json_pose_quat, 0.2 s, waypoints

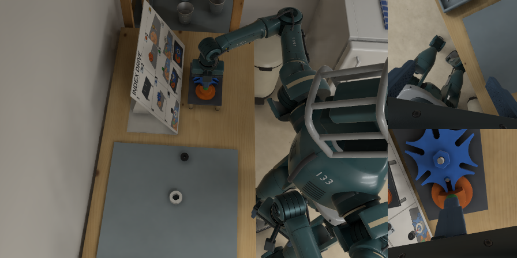R 230 -491 110, 0 0 -100, -92 39 0, 0. L 273 117 289, 0 0 -100, 50 -87 0, 110. Base. Camera 606 316 1460, -18 -42 -89, -94 34 3
{"right": {"position": [0.230, -0.491, 0.110], "rotation": [0.001, -0.553, 0.833, 0.000], "gripper": 0.000}, "left": {"position": [0.273, 0.117, 0.289], "rotation": [0.001, 0.966, 0.259, -0.002], "gripper": 0.110}, "base": [0.000, 0.000, 0.000]}

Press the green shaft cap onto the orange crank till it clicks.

{"right": {"position": [0.230, -0.491, 0.102], "rotation": [0.000, -0.552, 0.834, -0.002]}, "left": {"rotation": [0.002, 0.967, 0.253, -0.001]}}
